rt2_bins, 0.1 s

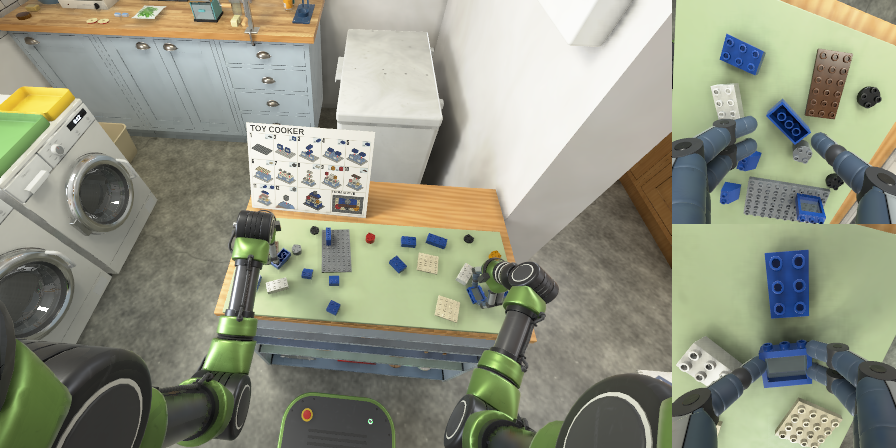R 484 -387 38, -1 0 -100, -95 -30 1, 36, tips 0 -25 145, 12 28 147, -12 28 147. L 535 237 107, 0 0 -100, 97 23 0, 50, tips 0 34 146, 12 -33 147, -12 -33 146. Base. Camera 104 6 902, 56 5 -83, 9 -100 0

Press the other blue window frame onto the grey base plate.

0 129 130 137 130 125 131 213 128 128 128 128 128 128 128 128 128 128 128 128 128 128 128 154 128 128 128 128 128 128 128 128 128 128 128 128
